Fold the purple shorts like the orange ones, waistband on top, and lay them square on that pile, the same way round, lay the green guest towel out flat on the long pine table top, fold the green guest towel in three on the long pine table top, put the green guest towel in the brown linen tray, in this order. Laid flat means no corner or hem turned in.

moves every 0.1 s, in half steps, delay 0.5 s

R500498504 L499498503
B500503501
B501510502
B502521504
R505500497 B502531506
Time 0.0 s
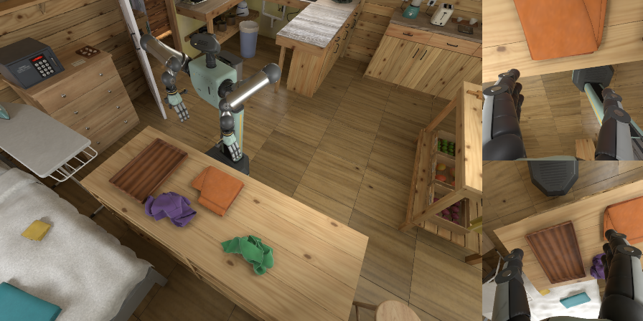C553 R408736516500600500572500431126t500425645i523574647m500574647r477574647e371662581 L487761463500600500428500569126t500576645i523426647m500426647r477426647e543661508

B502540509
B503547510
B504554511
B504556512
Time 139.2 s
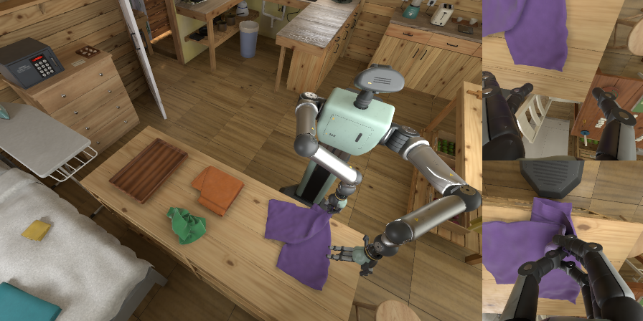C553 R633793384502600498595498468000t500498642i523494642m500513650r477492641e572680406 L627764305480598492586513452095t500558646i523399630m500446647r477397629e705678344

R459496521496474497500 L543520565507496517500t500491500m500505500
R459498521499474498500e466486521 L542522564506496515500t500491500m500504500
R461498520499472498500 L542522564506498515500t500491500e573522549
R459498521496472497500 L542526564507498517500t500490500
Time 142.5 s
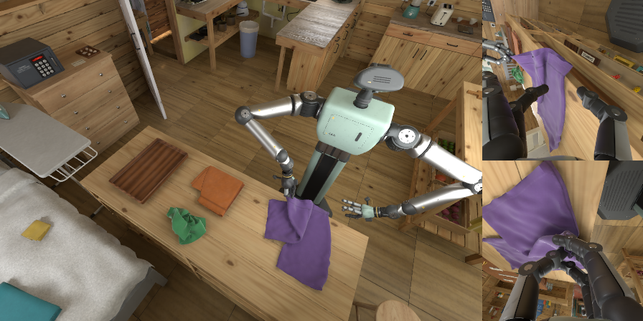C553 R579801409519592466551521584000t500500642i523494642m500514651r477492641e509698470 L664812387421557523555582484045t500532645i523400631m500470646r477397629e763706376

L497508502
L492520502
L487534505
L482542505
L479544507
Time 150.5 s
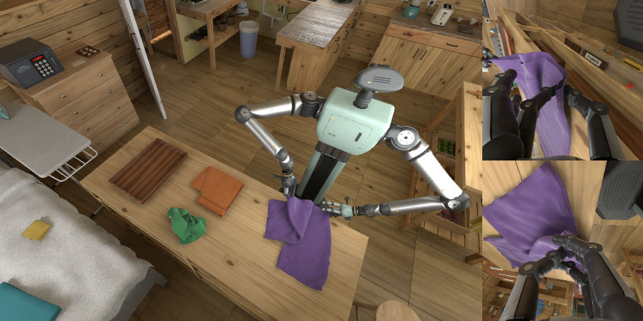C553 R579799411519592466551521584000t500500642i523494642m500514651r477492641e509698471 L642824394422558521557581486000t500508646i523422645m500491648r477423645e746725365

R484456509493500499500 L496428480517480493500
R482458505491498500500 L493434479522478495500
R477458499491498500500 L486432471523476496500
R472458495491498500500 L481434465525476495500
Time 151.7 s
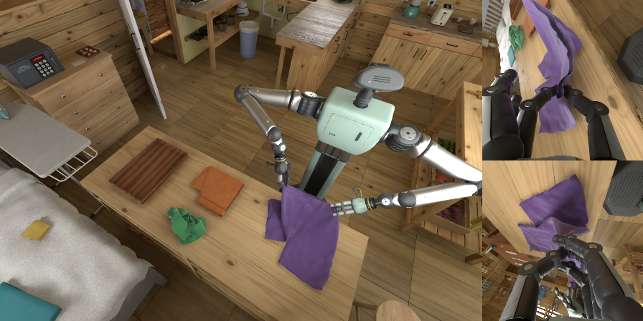C553 R566773412521587455548531582000t500500642i523494642m500514651r477492641e508689501 L636779377425565511563566540000t500508646i523422645m500491648r477422645e760702371

R471452477489498501500e505490513 L472438458520476496500
R474446478489498501500 L474436462514480497500
R476446477489498501500 L478438464504488500500
R476446472489500504500 L477434462494492501500
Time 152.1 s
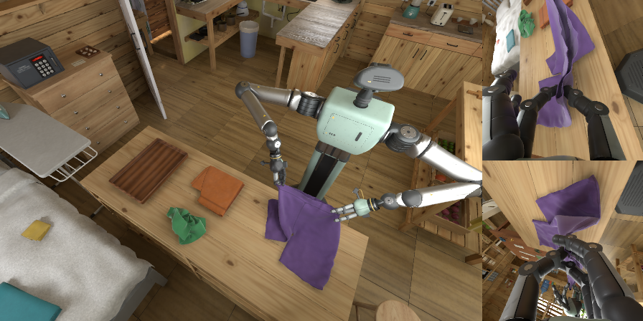C553 R558763407521584449548537580000t500500642i523494642m500514651r477492641e509688508 L630765368426566509556555561000t500508646i523422645m500491648r477422645e757699368

R477446471489500504500 L477436462488496502500
R475444468489498504500 L475434459488498502500
R475444468489498504500 L476436461488498502500
R474440466489500504500 L478434460488496502500
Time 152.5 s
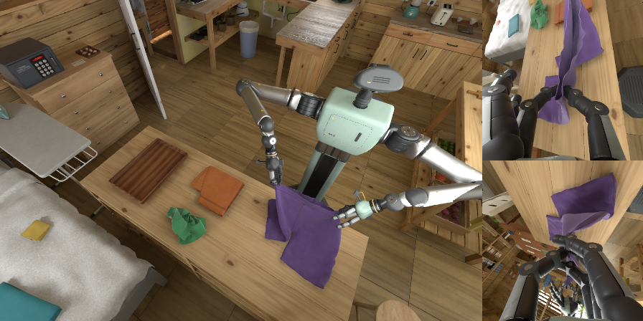C553 R551753402521580443546543578000t500500642i523494642m500514651r477492641e510687512 L624752359426567506547544576000t500508646i523422645m500491648r477422645e752695363

R473438464489500504500 L479434462488496502500
R473440464490498506500 L480436463488496502500
R473440464490498506500e499476482 L478438464488496502500e474472487
R477438462489500504500 L477440462488496502500
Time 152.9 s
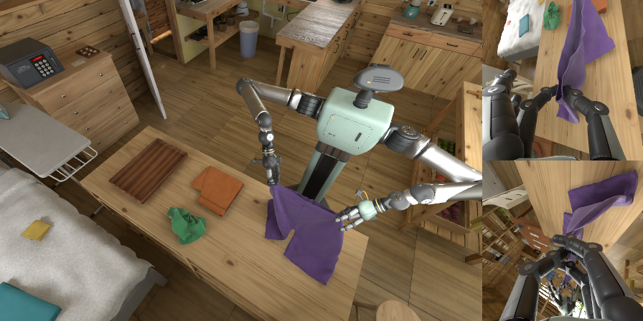C553 R546741395519575437544551574000t500500641i523494642m500514651r477492641e510685512 L618738350425566499544551574000t500508646i523422645m500491648r477422645e747691359

R476434461489500504500 L476438461488496502500
R477438462489498504500 L477440462488498502500
R478436460489500504500 L477440462488498502500
R479436459490500506500 L480442463488496502500
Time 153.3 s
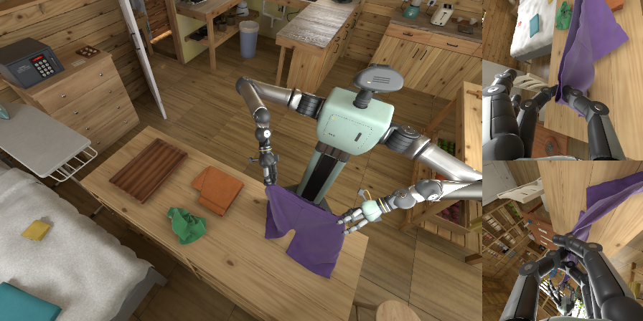C553 R540728386517571432541558570000t500500641i523494642m500514651r477492641e510682509 L613725341424565491541558570000t500508646i523422645m500491648r477422645e742687356

R480438461490498506500 L482442464489496504500
R481436458489498504500 L481440462489496504500
R481438458490500503500e505470468 L480444463489498501500e470472491
R481438458490500503500 L479446466489498501500
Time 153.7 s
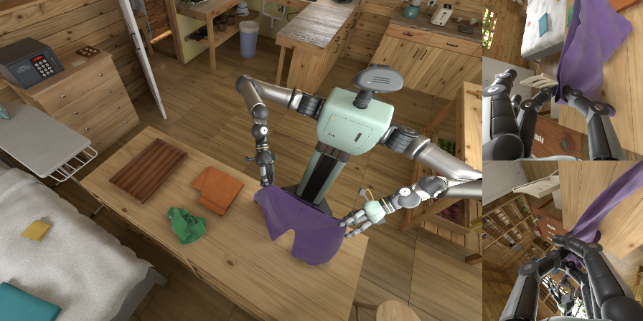C553 R534715377516566426539564566000t500500641i523494642m500514651r477492641e510677505 L607712332423562484539565565000t500508645i523422645m500491648r477422645e736681353

R484452468491500505500 L485456474490498503500
R490464478 L490468483492498502500
R497480490497500502500 L498482492
hold
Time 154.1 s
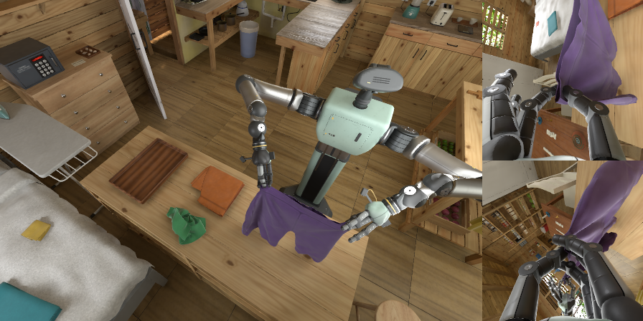C553 R529702367514561422536570561000t500500641i523494642m500514651r477492641e510672499 L602700323422559478536571561000t500508645i523422645m500491648r477422645e730677351

hold
hold
R502496503
hold
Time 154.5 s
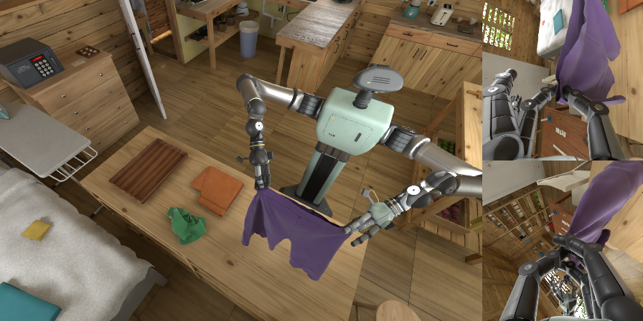C553 R526692360513557419534574558000t500500641i523494642m500514651r477492641e511667493 L598692317422557474535574557000t500508645i523422645m500491648r477422645e725672350

hold
R502498503
hold
hold
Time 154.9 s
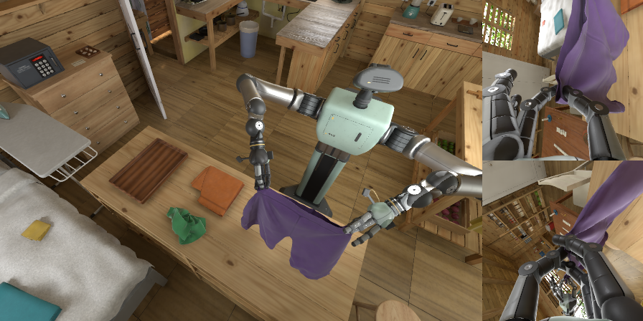C553 R526692360513557419534574558000t500500641i523494642m500514651r477492641e511667493 L598692317422557473535575557000t500508645i523422645m500491648r477422645e725672350

L504496503
hold
hold
hold
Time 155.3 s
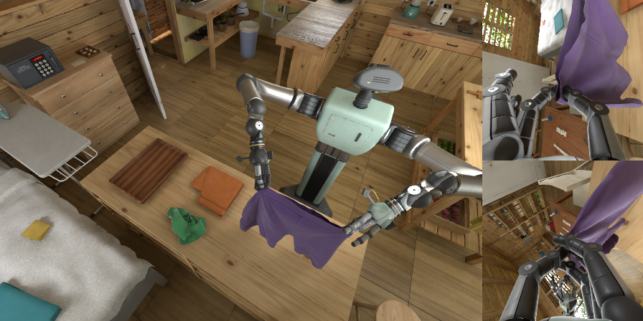C553 R526692360513557419534574558000t500500641i523494642m500514651r477492641e511667493 L598692317422557473535575557000t500508645i523422645m500491648r477422645e725672350

hold
hold
hold
hold
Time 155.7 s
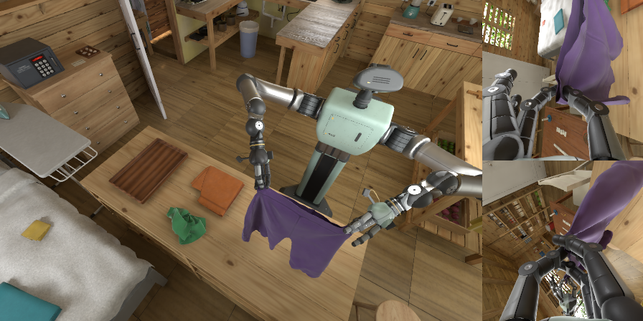C553 R526692360513557419534574558000t500500641i523494642m500514651r477492641e511667493 L598692317422557473535575557000t500508645i523422645m500491648r477422645e725672350

hold
hold
hold
hold
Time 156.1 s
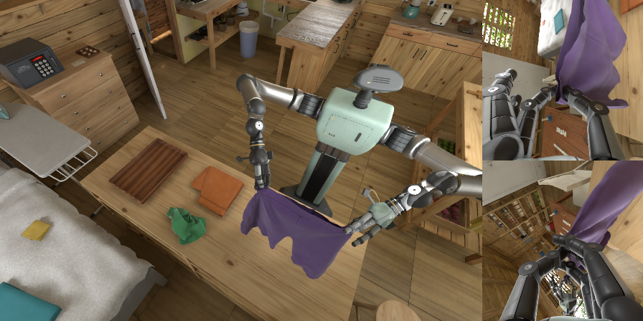C553 R526692360513557419534574558000t500500641i523494642m500514651r477492641e511667493 L598691317422557473535575557000t500508645i523422645m500491648r477422645e725672350

hold
hold
hold
hold
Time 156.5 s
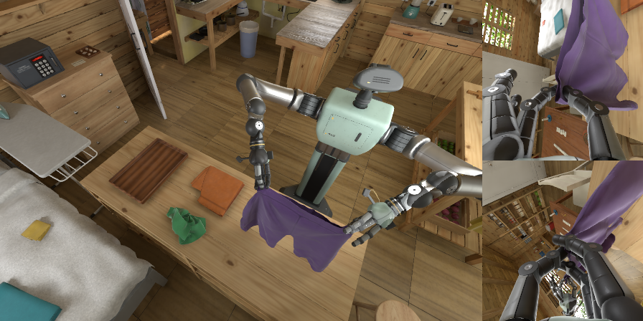C553 R526692360513557419534574558000t500500641i523494642m500514651r477492641e511667493 L598691317422557473535575557000t500508645i523422645m500491648r477422645e725672350

hold
hold
hold
hold
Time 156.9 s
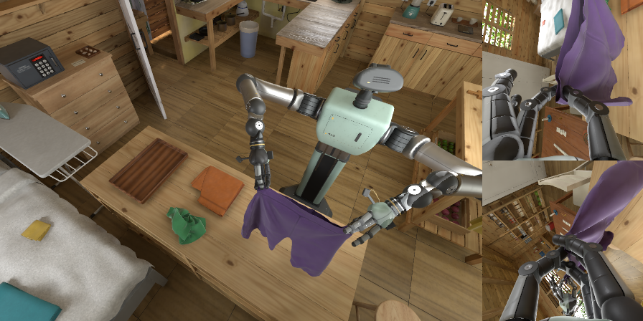C553 R526692360513557419534574558000t500500641i523494642m500514651r477492641e511667493 L598691317422557473535575557000t500508645i523422645m500491648r477422645e725672350

hold
hold
hold
hold
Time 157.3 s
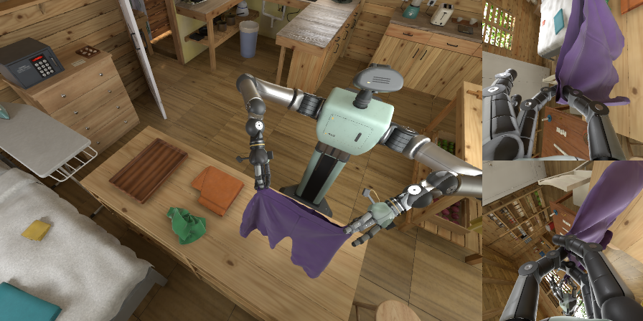C553 R526692360513557419534574558000t500500641i523494642m500514651r477492641e511667493 L598691317422557473535575557000t500508645i523422645m500491648r477422645e725672350

hold
hold
hold
hold
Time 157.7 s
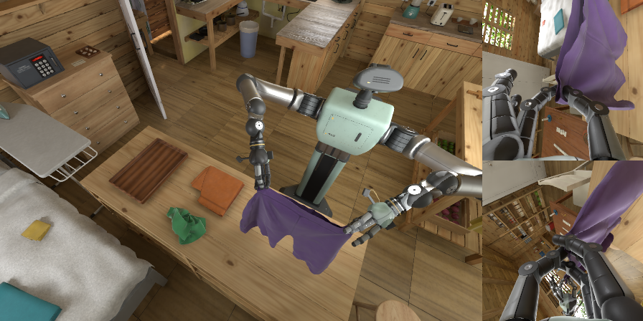C553 R526692360513557419534574558000t500500641i523494642m500514651r477492641e511667493 L598691317422557473535575557000t500508645i523422645m500491648r477422645e725672350

hold
hold
hold
hold
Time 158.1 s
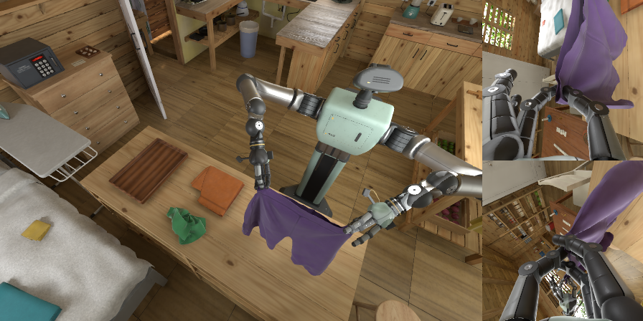C553 R526692360513557419534574558000t500500641i523494642m500514651r477492641e511667493 L598691317422557473535575557000t500508645i523422645m500491648r477422645e725672350

hold
hold
hold
hold
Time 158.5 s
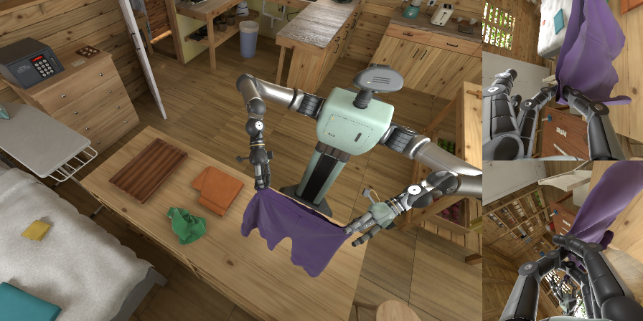C553 R526692360513557419534574558000t500500641i523494642m500514651r477492641e511667493 L598691317422557473535575557000t500508645i523422645m500491648r477422645e725672350

hold
hold
hold
hold
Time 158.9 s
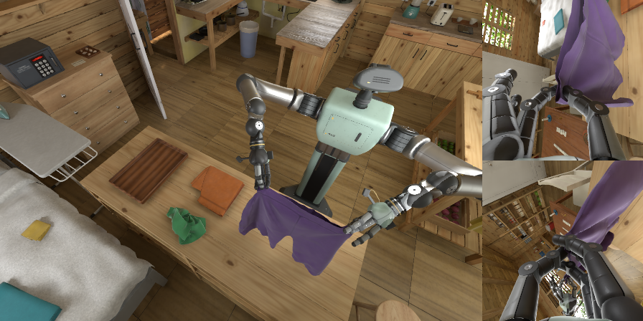C553 R526692360513557419534574558000t500500641i523494642m500514651r477492641e511667493 L598691317422557473535575557000t500508645i523422645m500491648r477422645e725672350

hold
hold
hold
hold
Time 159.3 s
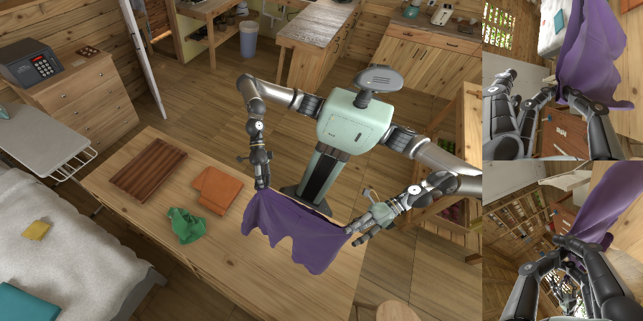C553 R526692360513557419534574558000t500500641i523494642m500514651r477492641e511667493 L598691317422557473535575557000t500508645i523422645m500491648r477422645e725672350

hold
hold
hold
hold
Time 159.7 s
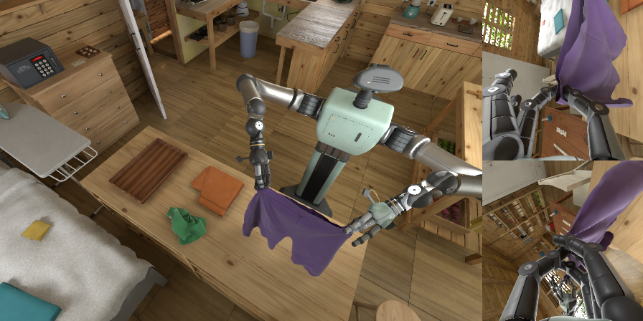C553 R526692360513557419534574558000t500500641i523494642m500514651r477492641e511667493 L598691317422557473535575557000t500508645i523422645m500491648r477422645e725672350

B500502500
B500510500
B501523500
R511496499500500500500 B501537499
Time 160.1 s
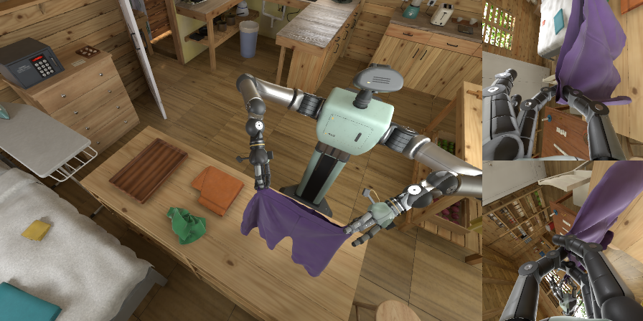C553 R526692360513557419534574558000t500500641i523494642m500514651r477492641e511667493 L598691317422557473535575557000t500508645i523422645m500491648r477422645e725672350

B501548499
B501556500
B501559500
B501557499
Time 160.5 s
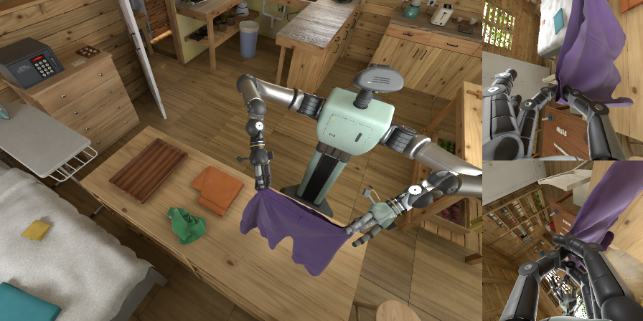C553 R527692360513557419535574557000t500500641i523494642m500514651r477492641e513667492 L599691317422557473535575557000t500508645i523422645m500491648r477422645e726672349

B502551499
B502544499
B501531499
B500517500
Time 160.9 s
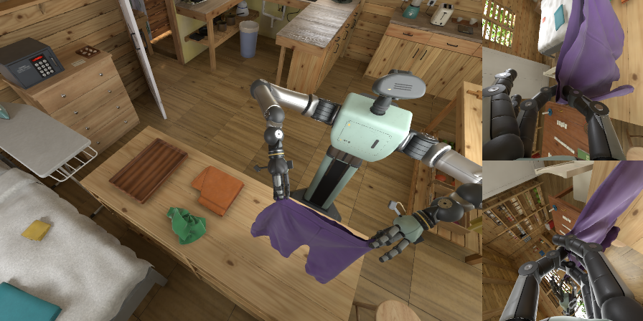C553 R547692347513557419535574558000t500500641i523494642m500514651r477492641e529667482 L619692304422557473535575557000t500508645i523422645m500491648r477422645e743672339

R493498508
hold
hold
hold
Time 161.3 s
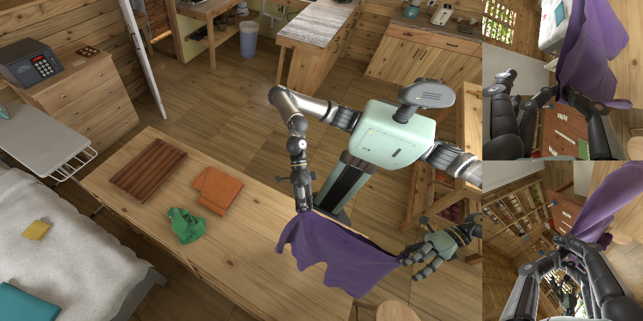C553 R564692336513557419535574557000t500500641i523494642m500514651r477492641e548667470 L637692292422556474535575557000t500508645i523422645m500491648r477422645e761672326

hold
hold
hold
hold
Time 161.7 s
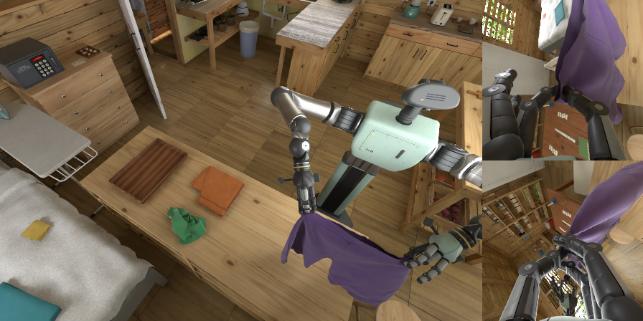C553 R565692336513557419535574557000t500500641i523494642m500514651r477492641e552668468 L638691292422557474535575557000t500508645i523422645m500491648r477422645e765672324

hold
hold
hold
hold
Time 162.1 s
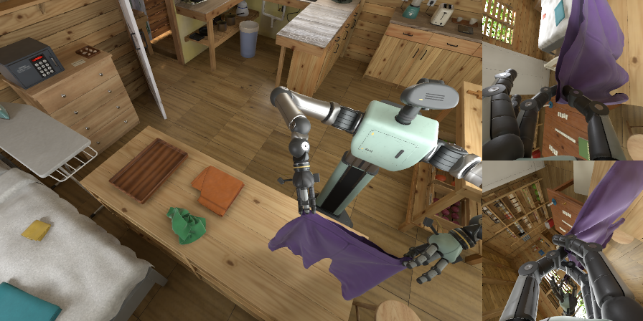C553 R566692335513557419535574557000t500500641i523494642m500514651r477492641e552667468 L638692292422557474535575557000t500508645i523422645m500491648r477422645e765672324

hold
R504498503
hold
hold
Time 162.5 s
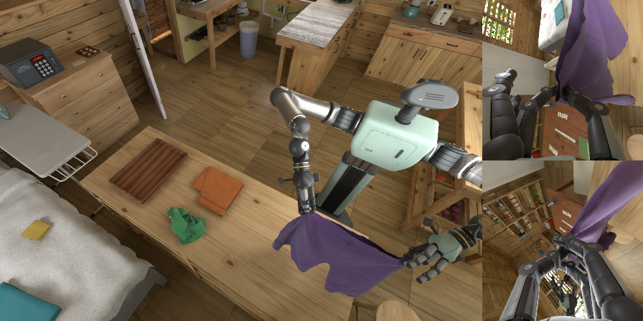C553 R565692335513557419535574557000t500500641i523494642m500514651r477492641e552667468 L638691292422557474535575557000t500508645i523422645m500491648r477422645e765672324

hold
hold
hold
hold
